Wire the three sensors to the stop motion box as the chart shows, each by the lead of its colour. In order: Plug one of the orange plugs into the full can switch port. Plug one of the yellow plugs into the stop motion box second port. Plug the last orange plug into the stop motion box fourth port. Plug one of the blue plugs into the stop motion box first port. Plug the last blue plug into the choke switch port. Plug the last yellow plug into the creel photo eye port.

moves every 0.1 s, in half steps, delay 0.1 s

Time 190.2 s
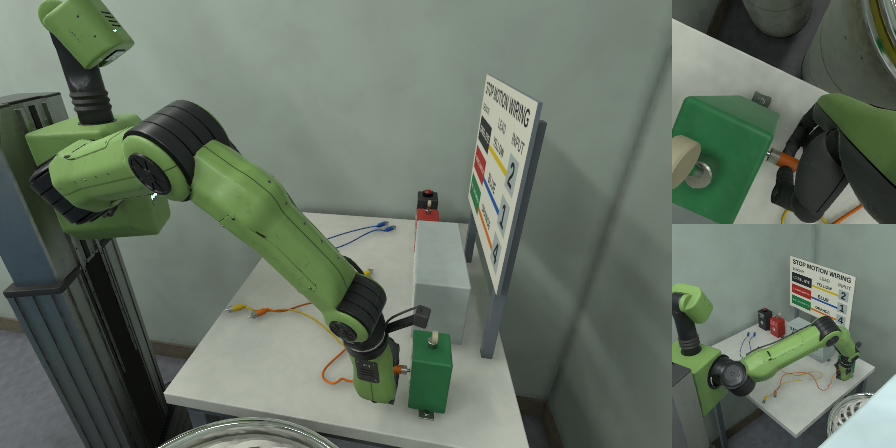C526 R522626366538556574489582444001t516534606i519557607m506545563r490543555e454526354

R510496497
R512496497
hold
R502502500500500500500
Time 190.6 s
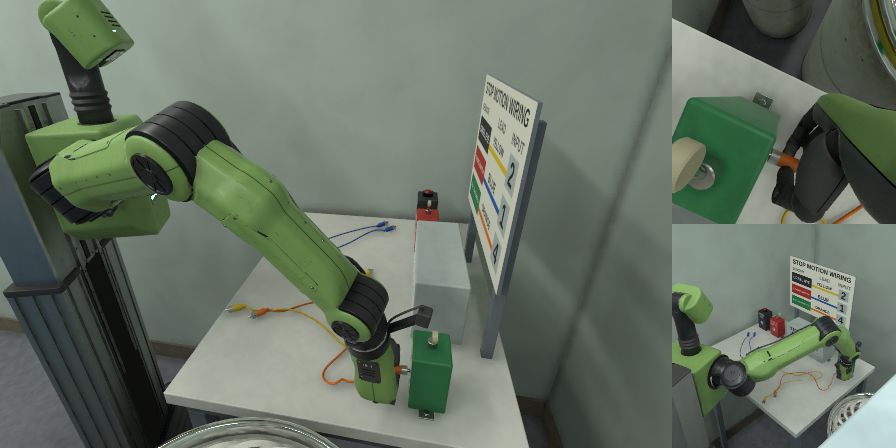C526 R522626366537556574489582443001t516535606i519557607m506545563r490543555e454526354

hold
hold
hold
hold
hold
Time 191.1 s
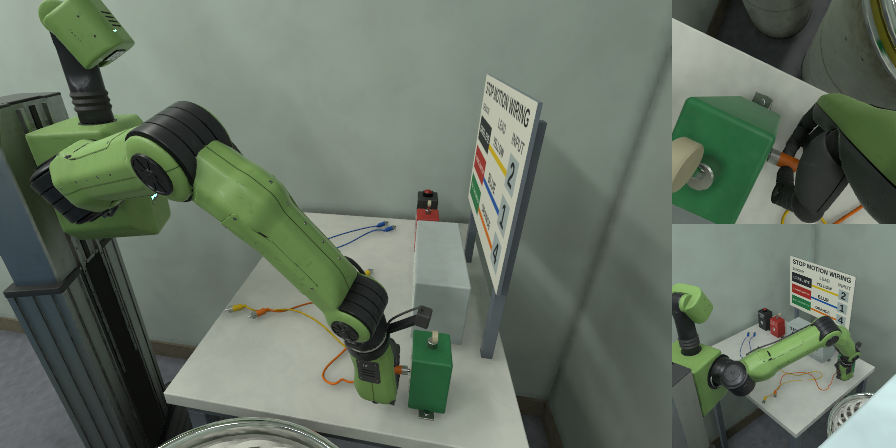C526 R522626366537556574489582444001t516534606i519557607m506545563r490543555e454526354

Rt503509496
R502498500
R502496500
hold
R502496500500500500500
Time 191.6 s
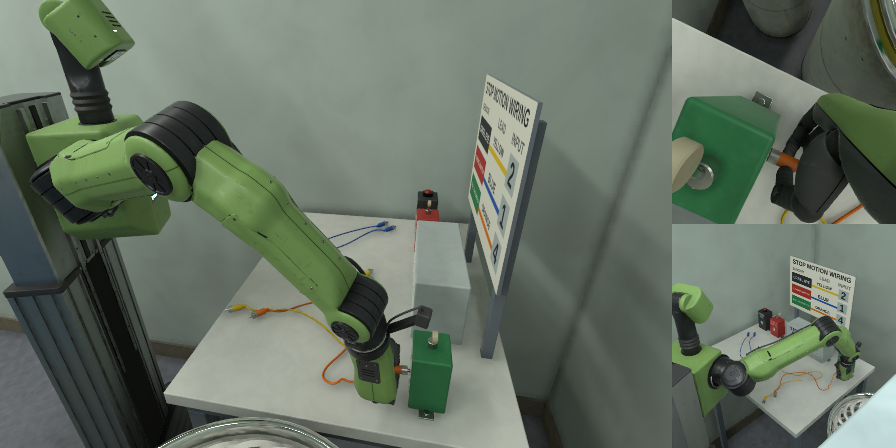C526 R522626366537556574489582444001t516534606i519557607m506545563r490543555e454526354

hold
R504496500
hold
hold
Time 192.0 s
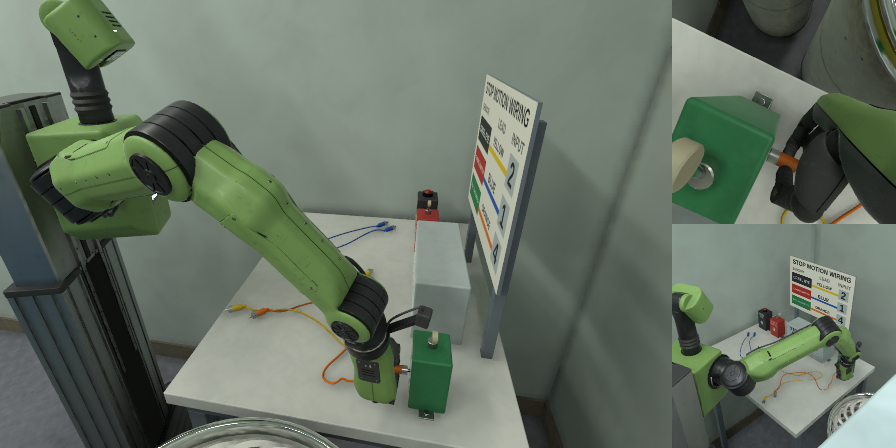C526 R522626366537556574489582444001t517534606i519557607m506545563r490543555e454526354

R506498499
hold
R508498499
hold
R508498497
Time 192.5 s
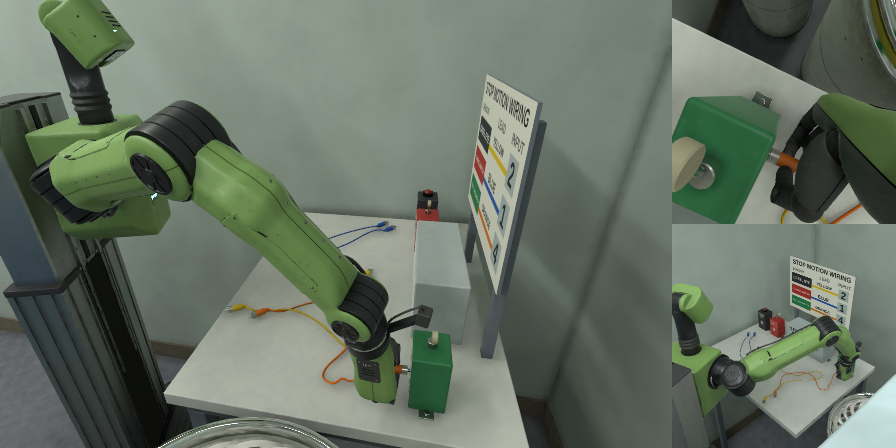C526 R522626366537556574489582444001t517534606i519557607m506545563r490543555e454526354

R510498497498500500500
hold
hold
R510496497
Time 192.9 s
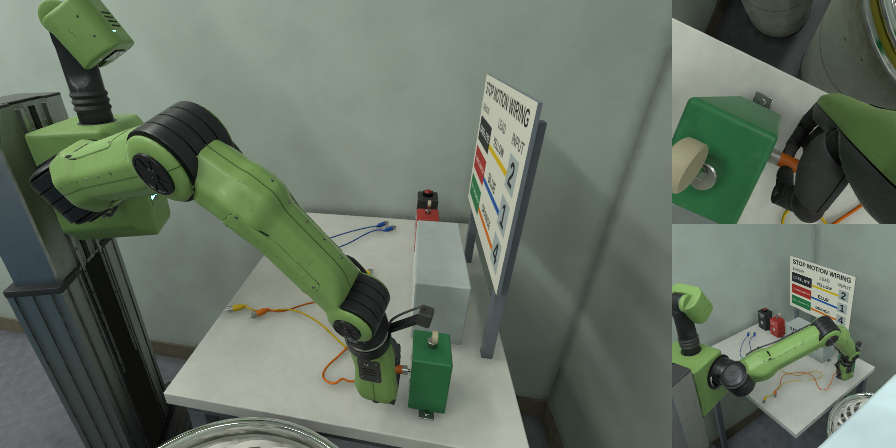C526 R522626366537556574488582444001t516534606i519557607m506545563r490543555e455527354

R512496499t504509496
hold
R502502500500500500500
hold
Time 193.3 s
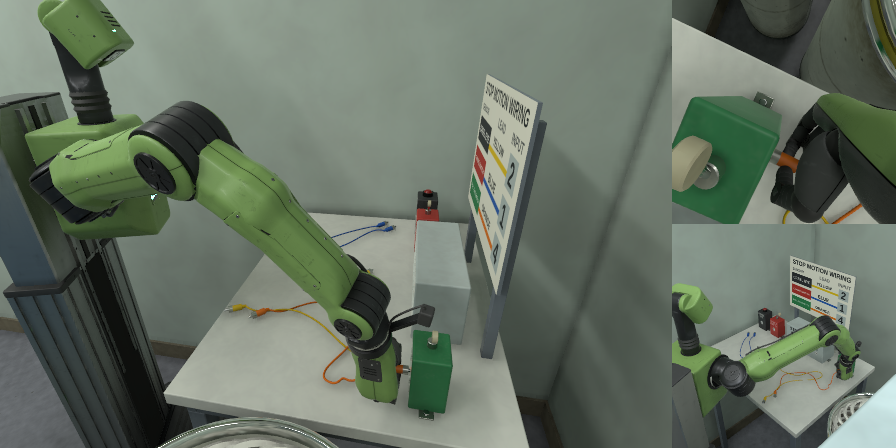C526 R522626366537556574488582443001t517534606i519557607m506545563r490543555e455526354

hold
hold
hold
hold
hold
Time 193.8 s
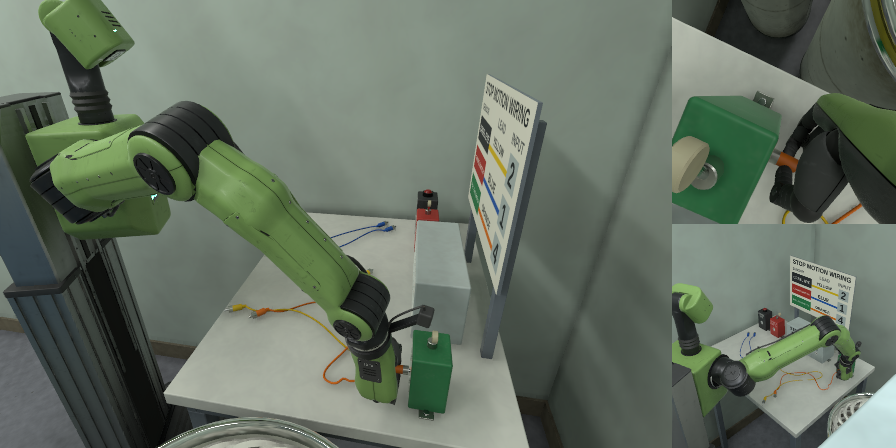C526 R522626366537556574488582444001t517534606i519556607m506545563r490543555e455526354

R504500500
R506500499
R506500497
R508500497
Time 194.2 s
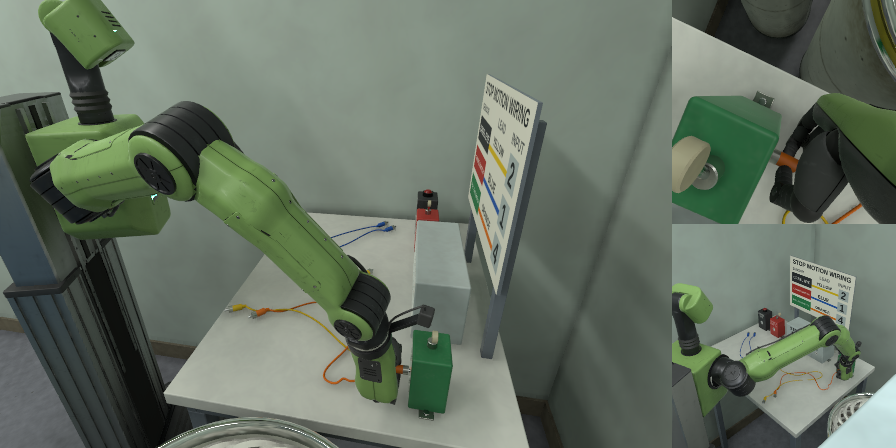C526 R522626366537557574488582443001t517534606i519556607m506545563r490543555e455527355

hold
R508498497500500500500
hold
hold
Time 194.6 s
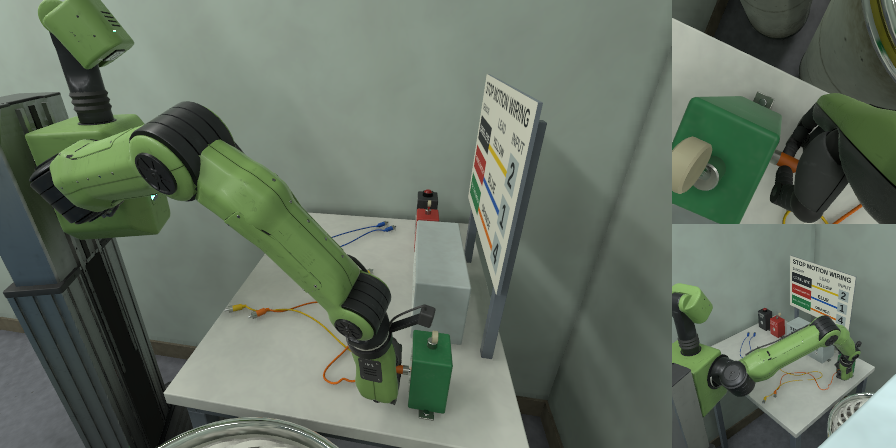C526 R522626366537557574488581443001t517534606i519557607m506545563r490543555e455527355

hold
R510498499
hold
hold
R510496497
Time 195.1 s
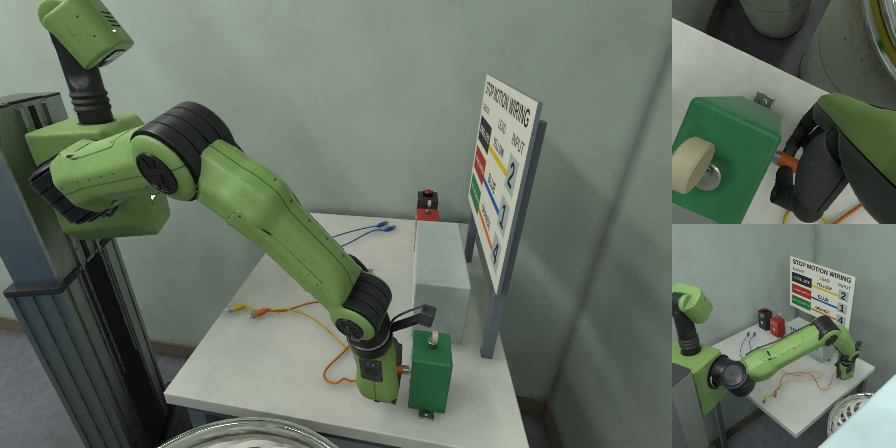C526 R522626366537557573488581443001t517534606i519557607m506545563r490543555e455527355

R512496497498500500500
hold
R512498499
hold
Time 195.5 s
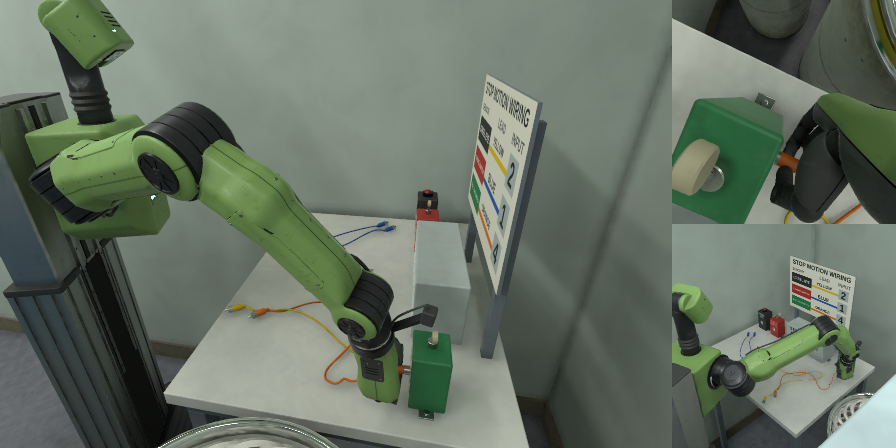C526 R523626366537557573487581443001t517534606i519557607m506545563r490543555e456527356

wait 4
R508498499
R506498499
R504498498
R502498498502498498500
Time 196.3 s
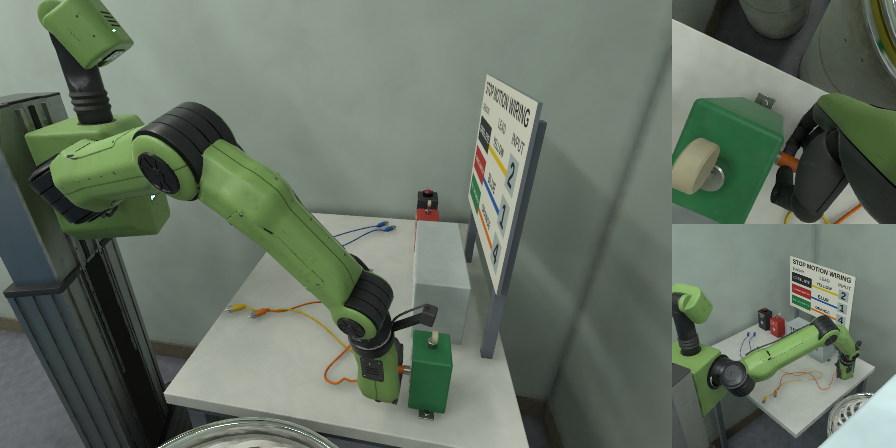C526 R523626366537557573487581443001t517534606i519556607m506545563r490543555e455527355

R500498500
R500498500
R498498500
hold
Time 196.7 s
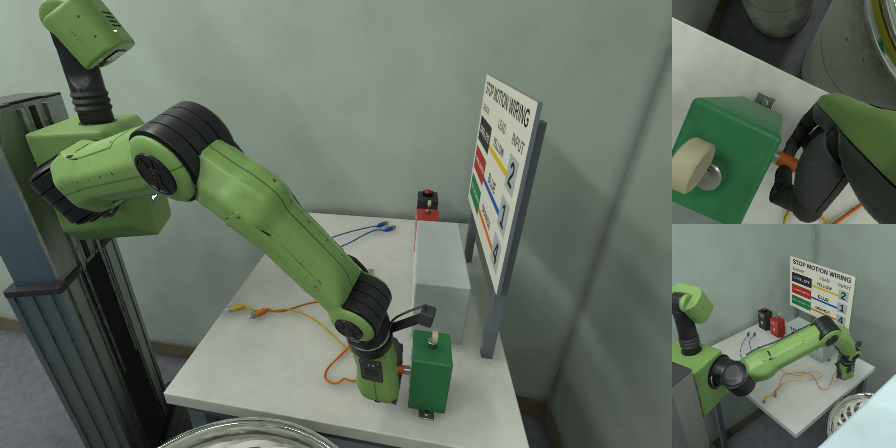C526 R523626366537556574489582444002t518534606i519556607m506545563r490543555e455526354

R498500500
hold
hold
hold
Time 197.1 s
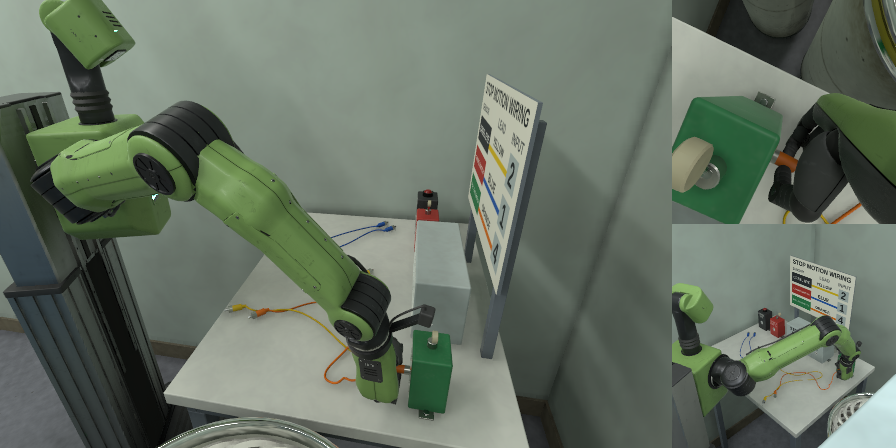C526 R522626366537556574489582444002t518534606i519556607m506545563r490543555e454526354

hold
hold
R498500498
R496500498502502502500
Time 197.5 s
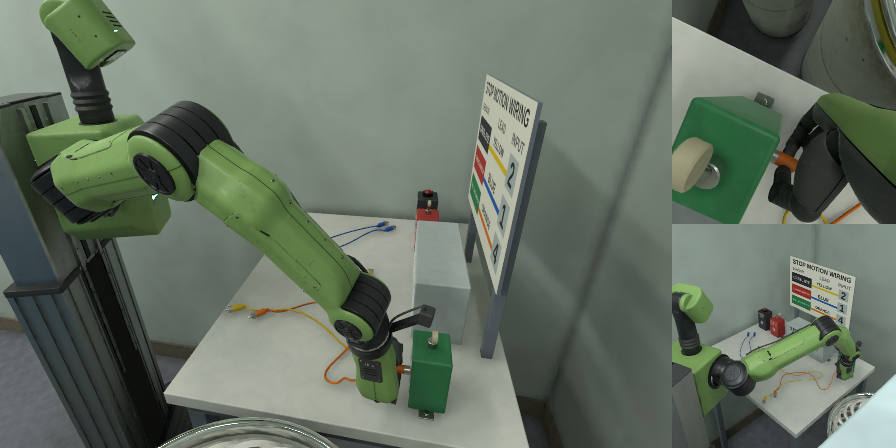C526 R522626366537556574489582444002t518534606i519556607m506545563r490543555e454526354

hold
R496500500
hold
hold
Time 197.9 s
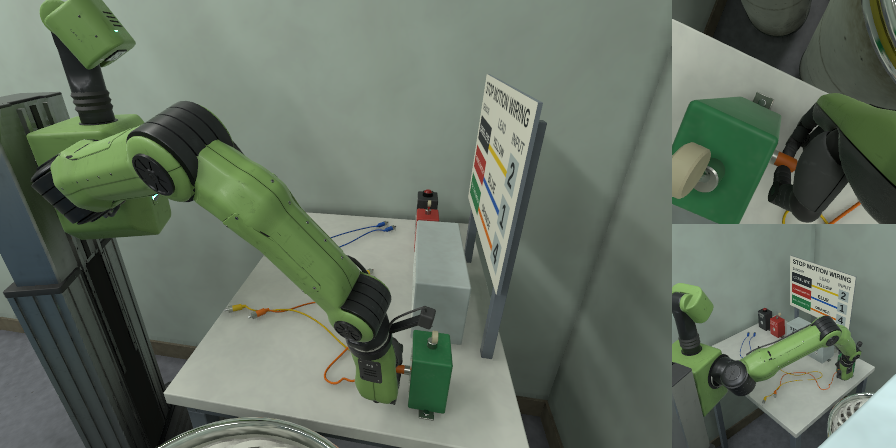C526 R522626366537556574488582444002t519534606i519556607m506545563r490543555e454526354

hold
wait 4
R498498500
hold
hold
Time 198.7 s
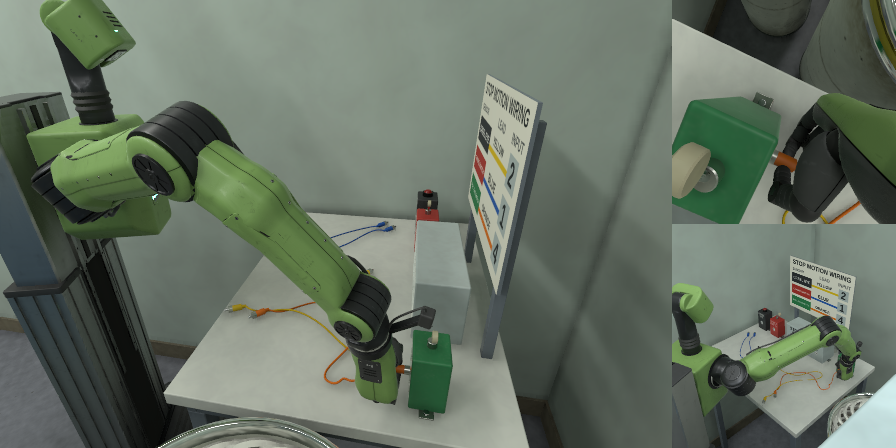C526 R522626366537556574488582444002t519534606i519556607m506545563r490543555e454526354

R498500500
Rt501507497i501494497
Rt500501500i500499500
Rt500499500i500501500
Rt500497500i500502499
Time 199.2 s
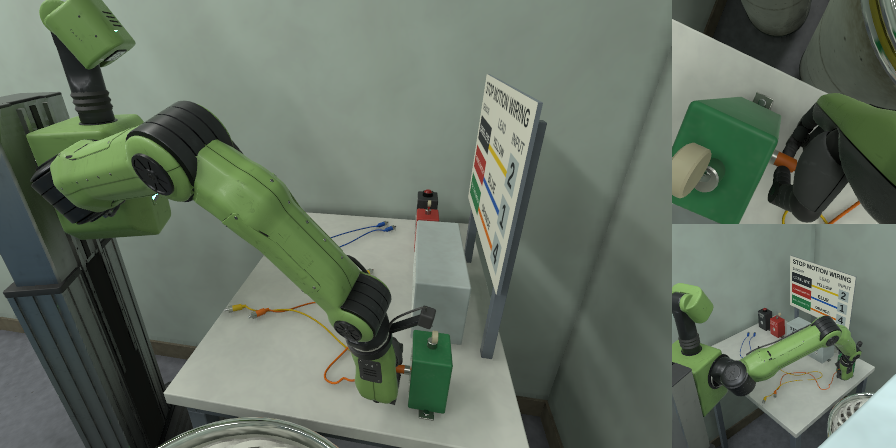C526 R522626366537556574488582445003t519533607i518558608m506545563r490543555e454526354

Rt500496500i500503499
Rt500494500i499507500m500499502r500499502
Rt499494500i499509501m500499505r500499505
Rt499497499m500500506r500499505
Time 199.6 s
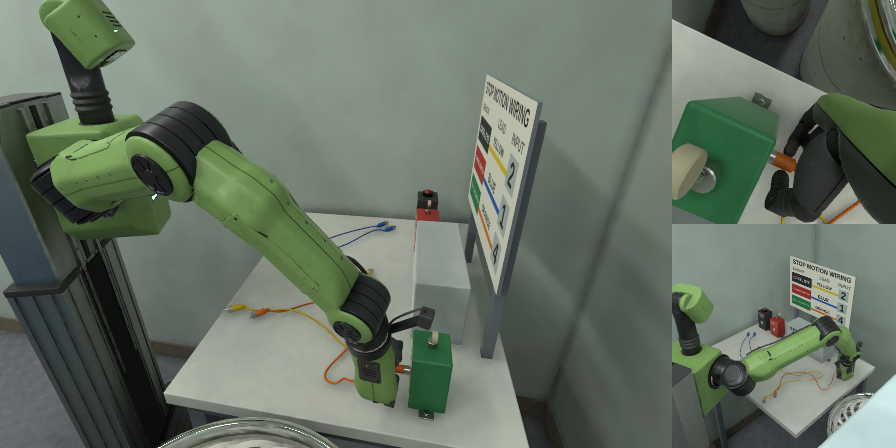C526 R522626366537556574488582445013t518526607i518565607m506544565r490542558e454526354

Rm500500506r500499506
Rm500500505r500499505
Rm500499505r500499504
hold
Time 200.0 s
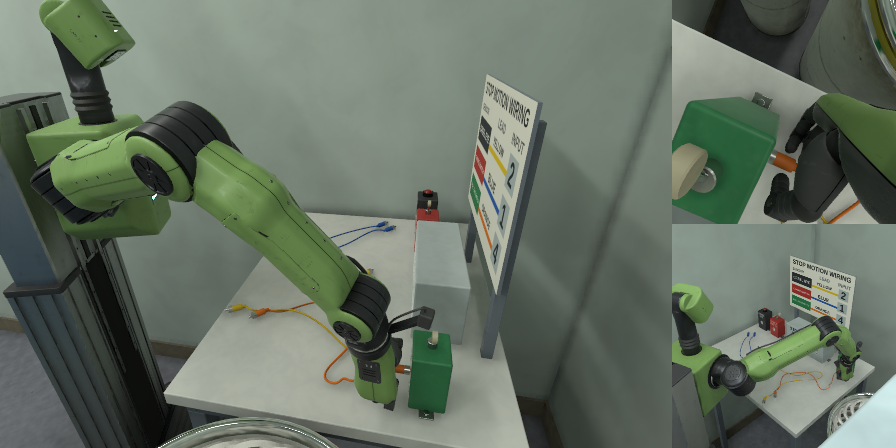C526 R522626366537556574488582445016t518525606i518568608m506544573r490540565e454526354

R500498500r500500501
R498496496502500498500r500500501
R493494493
R491492487506500499500
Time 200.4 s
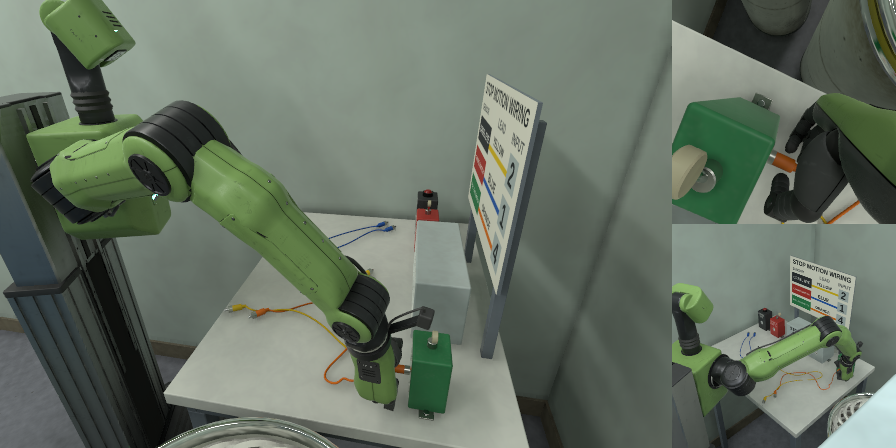C526 R521625365538554575489583445015t518525606i518568608m506544574r490540566e453526352

R487488485506500499500
R484486483508500497500
R481486486510500497500
R479486486512498499500
